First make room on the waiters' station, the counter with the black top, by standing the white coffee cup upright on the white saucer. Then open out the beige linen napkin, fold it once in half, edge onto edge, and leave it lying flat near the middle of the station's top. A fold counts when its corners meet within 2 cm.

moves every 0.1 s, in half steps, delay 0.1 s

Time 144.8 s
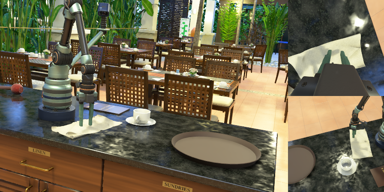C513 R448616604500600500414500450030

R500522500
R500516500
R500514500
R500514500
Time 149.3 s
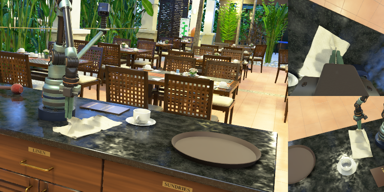C513 R428609600495599512402492520002

R472528496502536504500
R472532496502534504500
R479528496502526504500
R486522497501520502500
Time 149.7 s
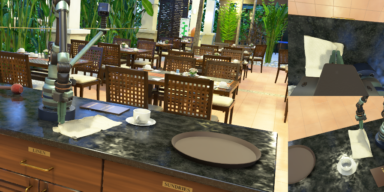C513 R421615599495599515411489544002

R493512499
hold
R503500501500500500500
hold
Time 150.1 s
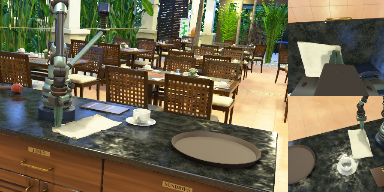C513 R419617599496599515414489550002

hold
hold
R490510506504494500500
R480520515511490500512
